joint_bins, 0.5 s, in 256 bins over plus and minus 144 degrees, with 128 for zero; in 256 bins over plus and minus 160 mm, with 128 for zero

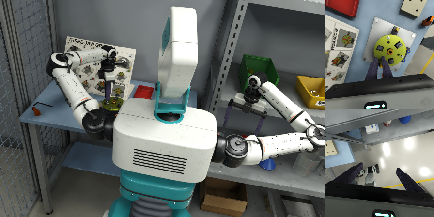R joints 107 72 -83 121 -73 107 -109, 349 -320 182, 0 0 -100, -34 -94 0, 128. L joints 117 49 -123 81 -71 81 145, 526 352 98, 1 0 -100, -87 -50 -1, 16. Torso joints 346. Base. Camera -704 -26 969, 81 5 -58, 15 -98 12

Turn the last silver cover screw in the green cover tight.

128 128 128 128 128 128 128 255 128 128 128 128 128 128 131 0 128 128 128 128
